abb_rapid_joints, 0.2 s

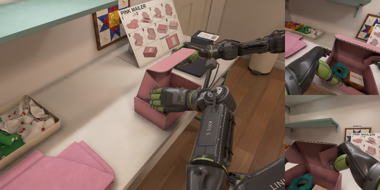R joints 35 54 -53 121 -9 -31 106, 523 -112 154, 50 66 -57, 82 -13 56, 9, tips 15 36 123, 21 61 125, 4 59 125, -12 66 121, -28 58 109. L joints 58 48 -76 133 11 -73 130, 467 69 131, 37 -64 -67, -89 -45 -6, 96, tips 15 13 123, 21 -108 123, 4 -106 125, -13 -107 122, -28 -104 102. Torso joints 341. Base. Camera 274 599 596, 38 -67 -64, -87 -50 0
T_ROB_R: MoveAbsJ [34.9,54.2,-52.8,121.1,-8.5,-31.0,105.6], vmax, fine, tool0;
T_ROB_R: g_MoveTo 9.2;
T_ROB_R: Set_thumb [15.5,36.1,123.3];
T_ROB_R: Set_index [20.8,61.3,125.2];
T_ROB_R: Set_middle [4.2,59.1,124.8];
T_ROB_R: Set_ring [-11.9,66.1,121.2];
T_ROB_R: Set_little [-27.6,57.9,108.9];
T_ROB_L: MoveAbsJ [57.9,47.8,-76.4,133.1,11.3,-72.7,129.9], vmax, fine, tool0;
T_ROB_L: g_MoveTo 96.0;
T_ROB_L: Set_thumb [15.3,12.8,122.6];
T_ROB_L: Set_index [21.4,-108.4,123.1];
T_ROB_L: Set_middle [4.1,-106.2,125.3];
T_ROB_L: Set_ring [-12.7,-107.1,122.0];
T_ROB_L: Set_little [-27.7,-103.9,102.5];
Set_torso [340.8];
Set_base [0.0,0.0,0.0];

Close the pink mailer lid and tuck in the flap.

T_ROB_R: MoveAbsJ [30.6,53.2,-51.0,121.4,-17.3,-29.8,108.6], vmax, fine, tool0;
T_ROB_R: g_MoveTo 0.0;
T_ROB_R: Set_thumb [14.4,36.2,123.7];
T_ROB_R: Set_index [20.7,56.4,123.6];
T_ROB_R: Set_middle [4.2,59.7,124.8];
T_ROB_R: Set_ring [-11.9,66.0,121.3];
T_ROB_R: Set_little [-27.5,58.4,108.9];
T_ROB_L: MoveAbsJ [58.0,48.3,-78.0,133.5,10.1,-72.2,131.1], vmax, fine, tool0;
T_ROB_L: Set_thumb [15.4,12.7,122.7];
T_ROB_L: Set_index [21.9,-111.1,121.6];
T_ROB_L: Set_middle [4.1,-106.5,125.2];
T_ROB_L: Set_ring [-12.6,-106.2,122.1];
T_ROB_L: Set_little [-27.6,-103.6,102.3];
Set_base [-0.1,-0.2,0.0];
